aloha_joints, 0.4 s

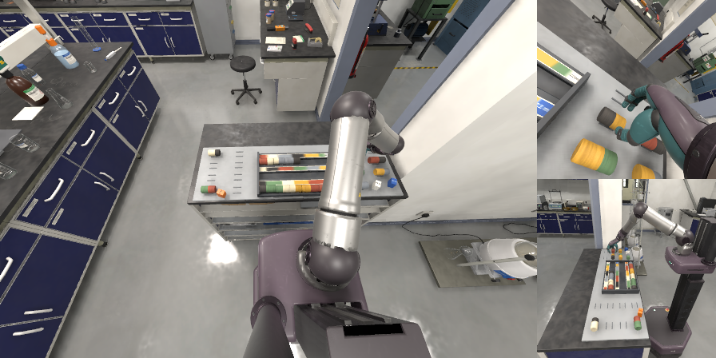R joints 13 63 -43 86 -81 -50 76, 561 -320 75, 0 -1 -100, 100 -1 0, 40, tips 15 20 124, 24 76 125, 7 76 125, -10 40 65, -21 39 59. Torso joints 817. Base. Camera 10 150 797, 51 -2 -86, -4 -100 0
[0.224, 1.104, -0.750, 1.499, -1.412, -0.870, 1.331, 0.42, 0.015, 0.020, 0.124, 0.024, 0.076, 0.125, 0.007, 0.076, 0.125, -0.010, 0.040, 0.065, -0.021, 0.039, 0.059, 0.817, 0.000, 0.000, 0.000]

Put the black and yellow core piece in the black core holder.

[0.233, 1.163, -0.708, 1.492, -1.342, -0.844, 1.259, 0.46, 0.015, 0.017, 0.124, 0.024, 0.076, 0.125, 0.007, 0.077, 0.125, -0.010, 0.040, 0.066, -0.021, 0.039, 0.060, 0.817, 0.000, 0.000, 0.000]
